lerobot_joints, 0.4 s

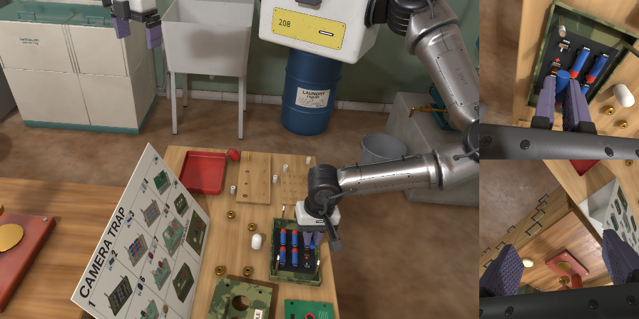R joints 68 59 -48 125 94 -115 62, 410 -299 472, 0 0 -100, 0 100 0, 94. L joints 53 47 -92 105 57 -70 -81, 414 230 96, 0 0 -100, 58 -82 0, 13. Torso joints 506. Base. Camera 1013 372 803, -67 -40 -63, -55 84 4
{"right_j1.pos": 68.4, "right_j2.pos": 59.4, "right_j3.pos": -48.2, "right_j4.pos": 124.5, "right_j5.pos": 93.9, "right_j6.pos": -115.0, "right_j7.pos": 62.0, "right_grip.pos": 100, "left_j1.pos": 53.2, "left_j2.pos": 47.3, "left_j3.pos": -91.9, "left_j4.pos": 105.1, "left_j5.pos": 56.9, "left_j6.pos": -70.1, "left_j7.pos": -80.5, "left_grip.pos": 14, "t1.pos": 505.9, "forward.pos": 0.0, "left.pos": 0.0, "turn_left.pos": 0.0}

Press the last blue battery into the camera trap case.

{"right_j1.pos": 68.4, "right_j2.pos": 59.3, "right_j3.pos": -48.3, "right_j4.pos": 124.5, "right_j5.pos": 93.9, "right_j6.pos": -115.0, "right_j7.pos": 62.0, "right_grip.pos": 100, "left_j1.pos": 51.2, "left_j2.pos": 45.2, "left_j3.pos": -94.0, "left_j4.pos": 98.2, "left_j5.pos": 55.7, "left_j6.pos": -64.3, "left_j7.pos": -91.7, "left_grip.pos": 10, "t1.pos": 505.9, "forward.pos": -0.2, "left.pos": -0.1, "turn_left.pos": 0.0}
